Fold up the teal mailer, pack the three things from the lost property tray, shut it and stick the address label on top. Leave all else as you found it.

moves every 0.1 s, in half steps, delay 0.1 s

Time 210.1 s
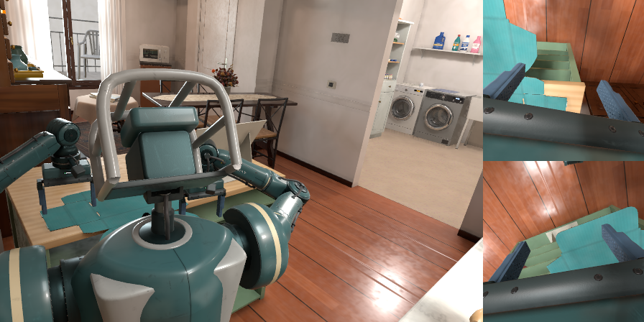C521 R481636472498600500415498448110e549614480 L392626454501600499415501448110e359603396

hold
R500496500 L500496500
R500488500e500488500 L500488500e500488500
R500478500e500476500 L500478500e500476500
R500468500e500468500 L500466500e500466500
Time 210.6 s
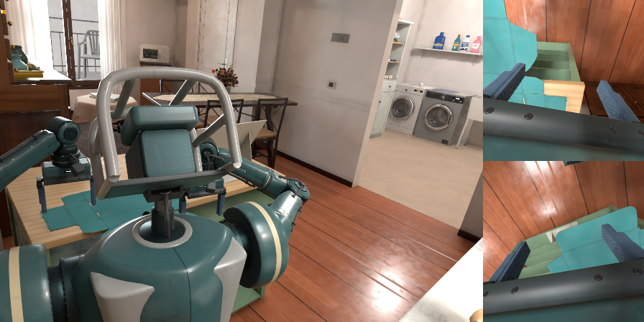C521 R481635472498600500415498448110e549613480 L392624454501600499415501448110e359603396

R500458500e498462501 L500458500e501460502
R500450500e498456501 L500450500e501454502
R500448500e498452501 L500448500e501452502
R500450500e500452500 L500450500e501452502
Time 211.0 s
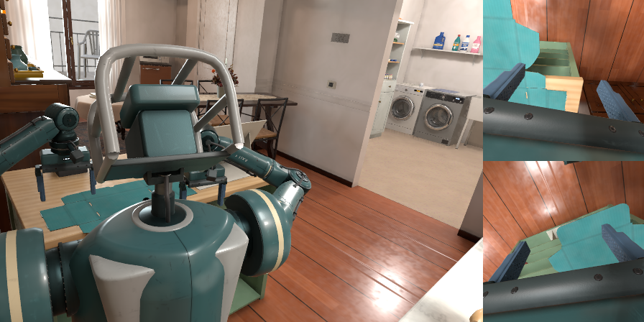C521 R481625472498600500415498448110e548605480 L392614454501600499415501448110e359594396

R500454500e500454500 L500456500e500454500
R500458500e500456500 L500458500e500456500
R500460500e500458500 L500460500e500458500
R500462500e500460500 L500462500e500460500
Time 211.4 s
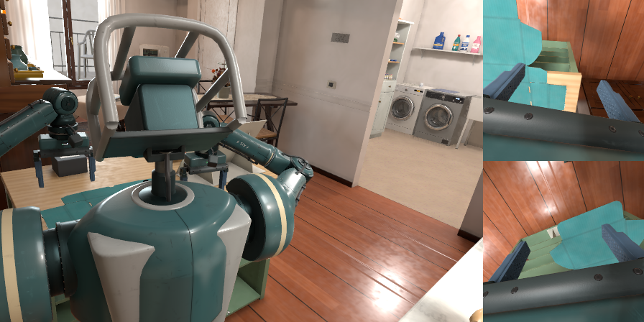C521 R481616472498600500415498448110e548595481 L392605454501600499415501448110e359585396

R500464500e500462500 L500462500e500462500
R500464500e500464500 L500462500e500464500
R500462500e500464500 L500462500e500464500
R500462500e500462500 L500464500e500464500
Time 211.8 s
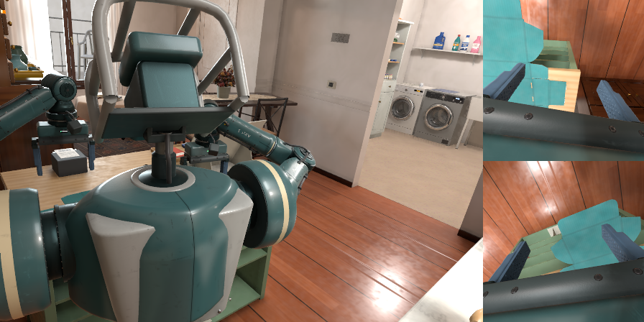C521 R481608472498600500415498448110e548587481 L392597454501600499415501448110e359576396

R500464500e500462500 L500464500e500464500
R500466500e500466500 L500466500e500466500
R500466500e500468500 L500466500e500466500
R500464500e500464500 L500466500e500464500
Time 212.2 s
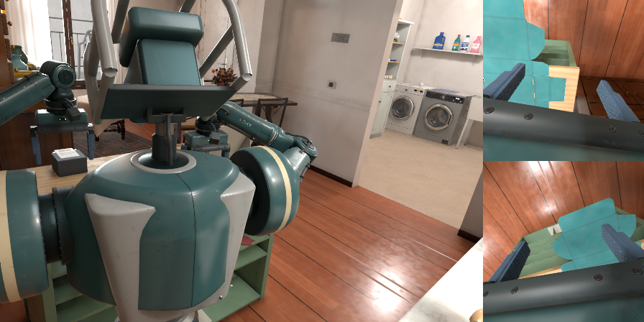C521 R481600472498600500415498448110e548580481 L392589454501600499415501448110e359569396

R500468500e500466500 L500468500e498464499
R500462500e500462500 L500462500e500462500
R500460500e500460500 L500460500e500462500
R500462500e500460500 L500460500e500462500
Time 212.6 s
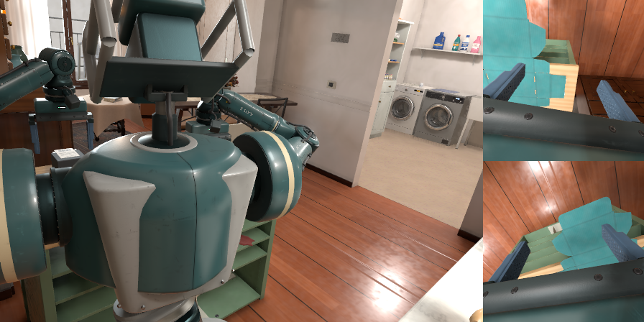C521 R481592472498600500415498448110e548572480 L392582454501600499415501448110e359561396

R500470500e502466499 L500468500e498466499
R500478500e505470497 L500478500e497474497
Le497488497
Re500496500 Le500496500
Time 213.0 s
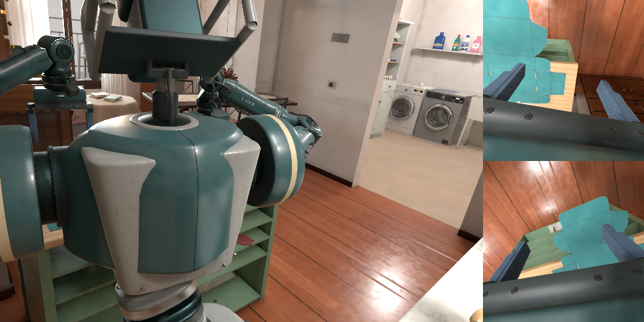C521 R481587472498600500415498447110e549565480 L392576454501600499415501448110e359554396

hold
hold
hold
R465500492488498511500e493492504 L497514495504500499494e488498484
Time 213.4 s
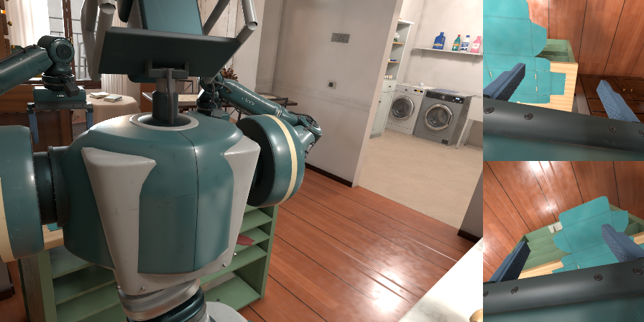C521 R481587472498600500415498448110e549564480 L392576454501600499415501448110e359554396

R427502485474498524500e481488507 L493530489508498500484e477496466
R391494480460498536500e467502511 L487546481511498499500e467500448
R369484478451500546500 L488554478513498498487e467508444
R349468476442504556500 L488560476515498498500
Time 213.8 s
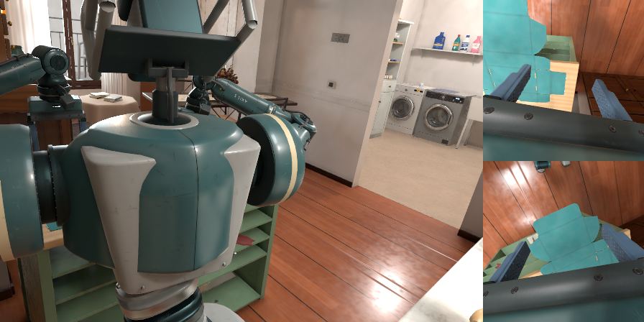C521 R465586469479596479418472450110e545563482 L390583452502600505415504447090e355553390

R337456478436510560497 L490558478515498498489
R338442491434516562500 L490558476515498498500
R345434508434522560500 L491558474515498498489
R358430528435530558500 L491558474515498498500
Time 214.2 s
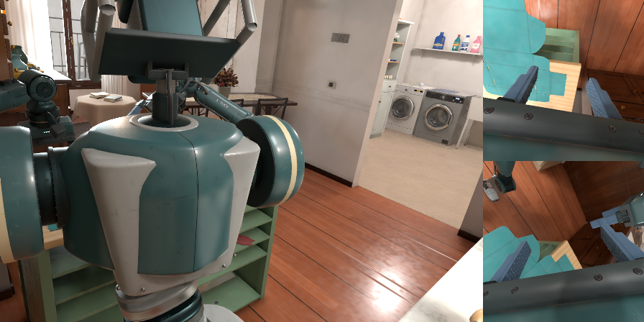C521 R432576466443561446438424480107e531574484 L388596447502599516416511447070e349560378

R368434544436534554500 L490558476515498498489
R382444567438540548500 L489558474513498498500
R393456587439544544500e442560472 L487558473514498496489
R407468602440548539500 L487558473516496496500
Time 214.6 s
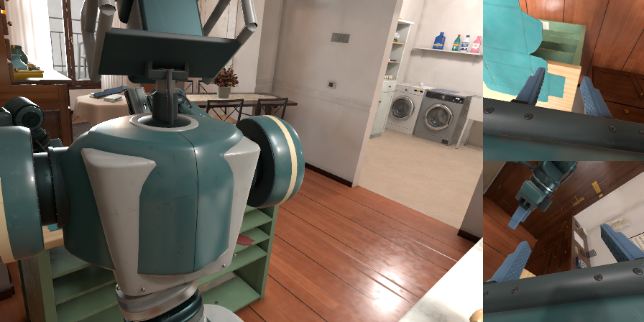C521 R406563477415510448470410531107e516587481 L386608441504596527417518447051e345567366

R419480611440550532497 L487560475515496498489
R438496617441554528500 L488560476515498498500
R456512620445554523500 L490560478515498498489
R473526619447554517500 L490558476515498498500
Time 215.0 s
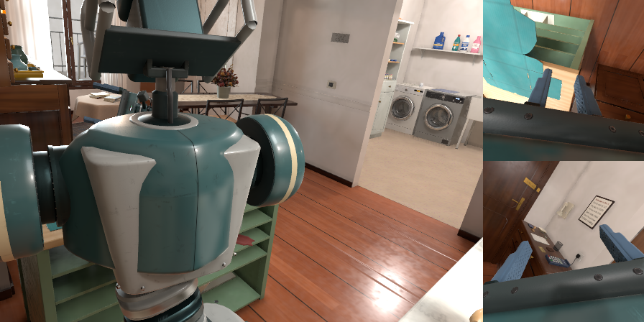C521 R390560500405475484507428569104e505598475 L383621436505593538419525448031e344572352

R482538616448554512500 L491556474515498498489
R492548610452554508500 L491556474515498498500
R501556601453552505500 L490558476515498498491
R511562589449548502500 L490560476515498498500
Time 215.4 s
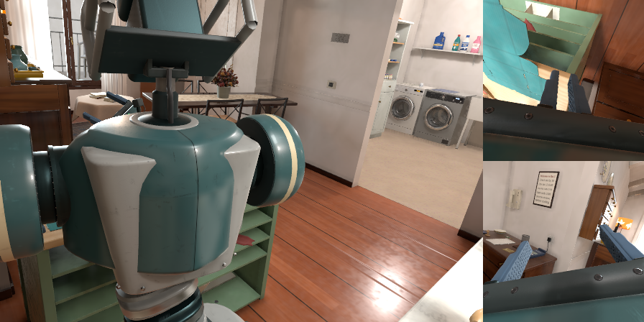C521 R387568523409470529540458581104e499604469 L381633431505588547420532449011e346575340

R520566579448548499497e522466530 L490558478515498500493
R527580569445546494500e525456537 L491550481513498500500
R533598556443544489500 L494538484511498499500
R536612540440540484500 L497520491
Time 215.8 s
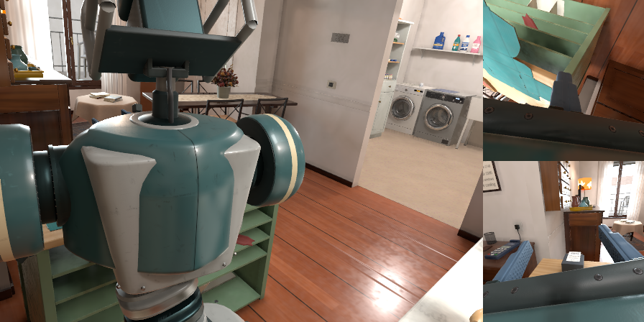C521 R391584539425490565566486574101e501599473 L379644426505583556421537452000e347577332

R537618522439536480500 L499506498
R538628499437530475500
R538634478435526472500
R540632456434522468500
